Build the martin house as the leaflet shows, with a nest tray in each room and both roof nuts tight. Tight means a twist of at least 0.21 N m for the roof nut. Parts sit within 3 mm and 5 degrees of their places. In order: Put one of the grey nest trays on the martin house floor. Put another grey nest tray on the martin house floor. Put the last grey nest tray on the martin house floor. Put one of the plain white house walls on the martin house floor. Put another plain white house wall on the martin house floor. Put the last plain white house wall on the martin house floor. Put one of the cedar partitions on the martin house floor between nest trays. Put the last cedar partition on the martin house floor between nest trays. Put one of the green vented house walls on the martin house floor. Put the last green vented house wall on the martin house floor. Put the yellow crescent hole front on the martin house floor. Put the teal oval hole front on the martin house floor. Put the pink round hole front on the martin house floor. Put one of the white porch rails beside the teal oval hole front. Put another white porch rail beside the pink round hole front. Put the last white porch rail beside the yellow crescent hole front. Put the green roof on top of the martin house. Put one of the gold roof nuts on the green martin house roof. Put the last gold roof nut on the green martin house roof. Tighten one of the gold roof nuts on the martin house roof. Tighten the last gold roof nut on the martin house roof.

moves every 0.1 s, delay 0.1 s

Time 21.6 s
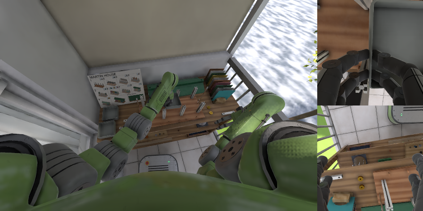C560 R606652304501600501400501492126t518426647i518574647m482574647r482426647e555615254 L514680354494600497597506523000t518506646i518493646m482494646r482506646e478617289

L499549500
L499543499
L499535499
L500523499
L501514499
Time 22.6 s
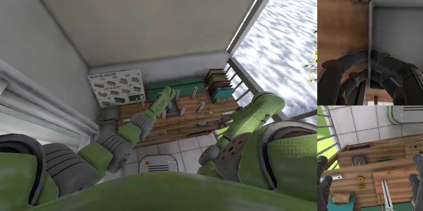C559 R606652304501600501400501492126t518426647i518574647m482574647r482426647e555615254 L515706355495600498597505523000t518506645i518493646m482493646r482506645e480620293

hold
Lt500489494i500518491m500517491r500483491
Lt500501500i500501500m500501500r500499500
Li500499500m500499500r500501500
Lt500501500i500499500m500499500r500501500
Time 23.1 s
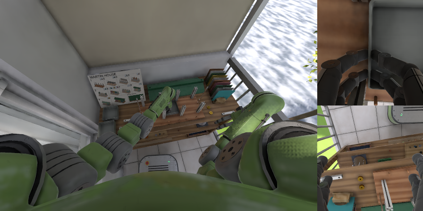C559 R606652304501600501400501492126t518426647i518574647m482574647r482426647e556615254 L515706355495600498597505523000t518507646i518492646m482492646r482507646e479620293

Lt500502500i500499500m500499500r500502500
Lt500502500i500498500m500498500r500502500
Lt500507500i500494500m500494500r500507500
L499499498
R499499498 L499499498500500500500
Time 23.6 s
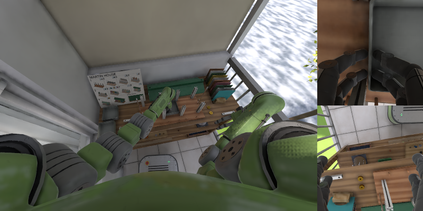C560 R606652304501600501400501492126t518426647i518574647m482574647r482426647e555615254 L515707354495600498597505523009t518512646i518487646m482488646r482512646e479620292

hold
hold
Lt500500501
hold
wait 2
L500490499
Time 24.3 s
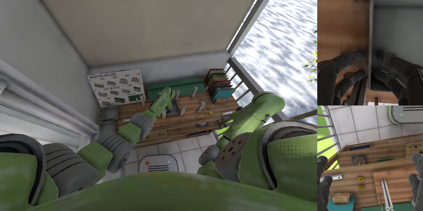C560 R606652304501600501400501492126t518426647i518574647m482574647r482426647e555615254 L515707354495600498597506523014t518515647i518485646m482485646r482515646e479620292

L500482499
L499476499
L498474499
L493473501
L487473503499501500500
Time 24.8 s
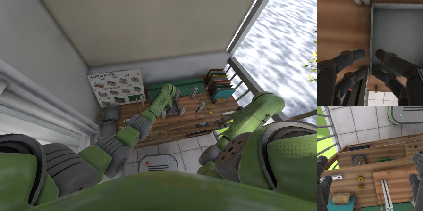C560 R606652304501600501400501492126t518426647i518574647m482574647r482426647e555615254 L514695355495600498597505523014t518515647i518485646m482485646r482515646e477620290

L477471507499502500500
L468468511500502499500
L462467514500503499500
L460468514499503500500
L458470513499503500500
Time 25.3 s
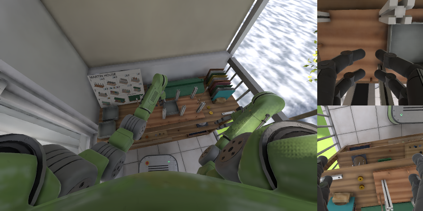C560 R606652304501600501400501492126t518426647i518574647m482574647r482426647e555615254 L497678361497600498598503519014t518515647i518485646m482485646r482515646e470617290

L457473511499503499500
L454477508500502499500
L450482507500501499500
L449489503
L450495499500500499500
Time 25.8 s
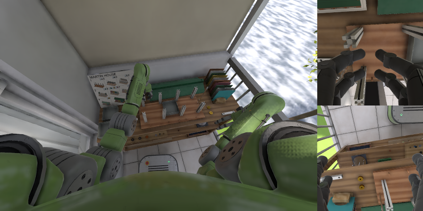C560 R607652304501600501400501492126t518426647i518574647m482574647r482426647e555615254 L475668365499600498599501515014t518515647i518485646m482485646r482515646e461614291

L454502495
L456509492500499499500
L456517489500498499500
L455523489500498499500
L453527490500498499500
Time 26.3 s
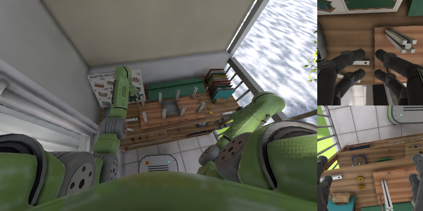C560 R607652304501600501400501492126t518426647i518574647m482574647r482426647e556615254 L450673362502600498598498517014t518515647i518485646m482485646r482515646e451617287

L454529490501497499500
L455528489
L456527488501498499500
L457527488501498499500
L459527488501498499500
